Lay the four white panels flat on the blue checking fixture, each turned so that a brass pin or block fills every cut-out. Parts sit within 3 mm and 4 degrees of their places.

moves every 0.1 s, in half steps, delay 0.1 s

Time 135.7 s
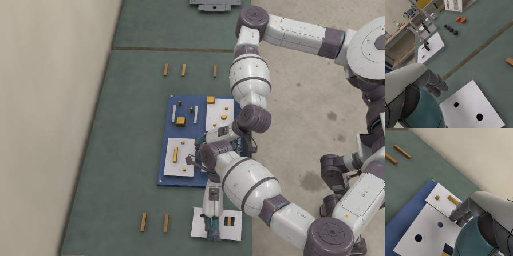C553 R511859485499599510400498509105t522496654i530621655m506622655e547799592 L505863421510599498512501599119t522514652i530370653m506370655e578792366

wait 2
R501502497
R501506497
R502508496
R502510496
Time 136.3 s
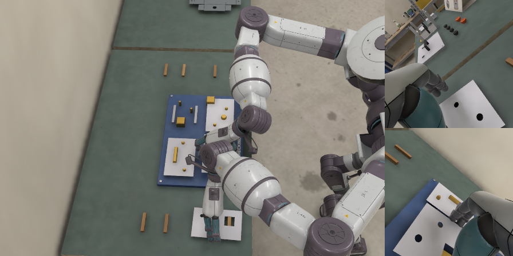C553 R511860484499599510400498508105t522495654i530621655m506622655e547800591 L505863421510599498512501599119t522514652i530370653m506370655e578792366

R501510494500498500500
R502510496
R502510496
R501512497499500498500
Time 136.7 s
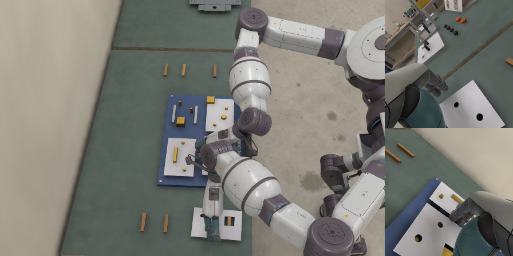C553 R512862484499599510400498508105t522495654i530621655m506622655e547801591 L505863421510599498512501599119t522514652i530370653m506370655e578792366

R499510498
R500510500
R500510500
R500510500
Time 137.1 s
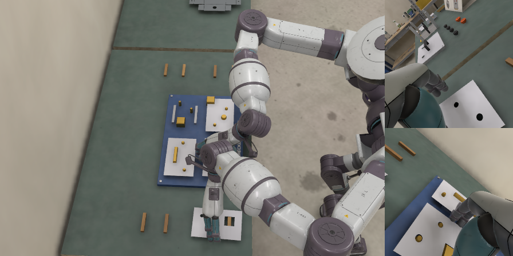C553 R512865483499600510400499508105t521495654i530621655m506622655e546802591 L505863421510599498512501599119t522514652i530370653m506370655e578792366

R500508500
R500506500
R500504500
R500504500
